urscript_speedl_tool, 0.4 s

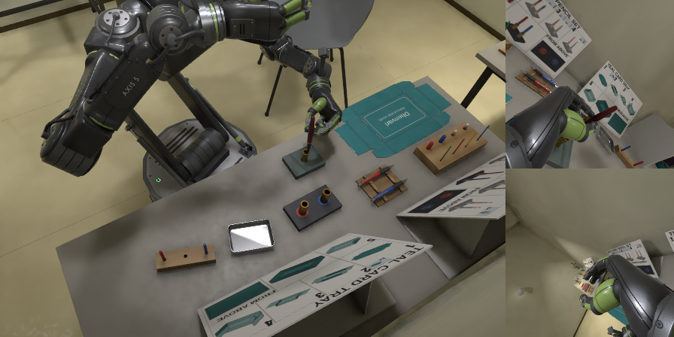R 76 373 606, 60 -1 80, 80 0 -60, 29, tips 15 25 124, 24 68 125, 6 69 125, -10 40 66, -21 39 60. L 175 757 607, -59 7 -80, -81 -2 59, 2, tips 15 -34 124, 16 -58 126, 6 -45 64, -10 -42 57, -21 -41 52. Base. Camera 1640, 2 84 54, 100 -3 0

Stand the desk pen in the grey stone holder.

speedl(in_tool([0.000, 0.000, 0.000, 0.00, 0.00, 0.00]), a=5) # right
rq_move(179) # right
set_thumb([0.000, 0.000, 0.000]) # right
set_index([0.000, 0.000, 0.000]) # right
set_middle([0.000, 0.000, 0.000]) # right
set_ring([0.000, 0.000, 0.000]) # right
set_little([0.000, 0.000, 0.000]) # right
speedl(in_tool([-0.022, -0.001, 0.001, 0.00, 0.00, 0.00]), a=5) # left
rq_move(255) # left
set_thumb([0.000, 0.000, 0.000]) # left
set_index([0.000, 0.000, 0.000]) # left
set_middle([0.000, 0.000, 0.000]) # left
set_ring([0.000, 0.000, 0.000]) # left
set_little([0.000, 0.000, 0.000]) # left
set_base([0.000, 0.000, 0.000])
